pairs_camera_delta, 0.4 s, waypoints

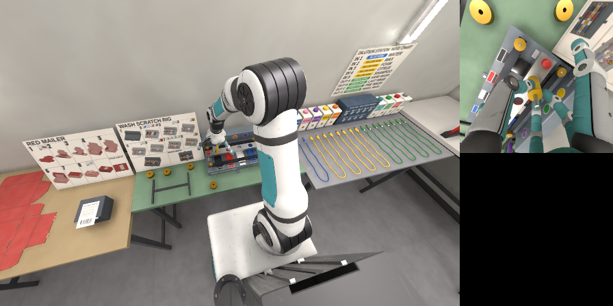R -81 -37 876, -10 52 85, 11 -84 53, 19, tips 0 -17 146, 89 -29 145, 10 13 146, -11 16 146, -99 -32 140. Base. Head -14 54. Camera 837, 0 -58 -81

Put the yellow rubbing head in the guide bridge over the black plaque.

position x=+0 y=+3 z=+2 grip=-15 thumb thumb_x=-2 thumb_y=+22 thumb_z=-15 index index_x=+0 index_y=+0 index_z=+0 middle middle_x=-10 middle_y=-14 middle_z=-10 ring ring_x=+12 ring_y=-20 ring_z=-14 little little_x=+0 little_y=+0 little_z=+0 | base forward=+0 left=+0 turn_left=+0.0
